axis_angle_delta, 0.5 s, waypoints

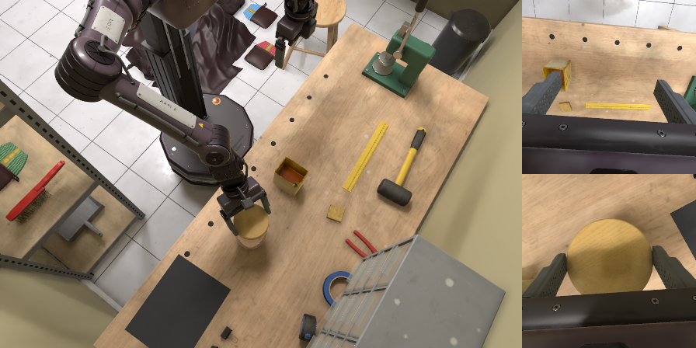R 599 -419 183, 50 -18 -85, -34 -94 0, 99. L 444 -25 397, 0 0 -100, 0 100 0, 110. Camera 729 -613 1157, -18 31 -93, 81 58 3

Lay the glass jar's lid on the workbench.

right position: 0.0 0.0 0.8; rotation: -0.59 -0.79 -0.16 0.1; gripper: 8.8
left position: 0.0 0.0 0.0; rotation: -0.72 -0.69 -0.03 0.1
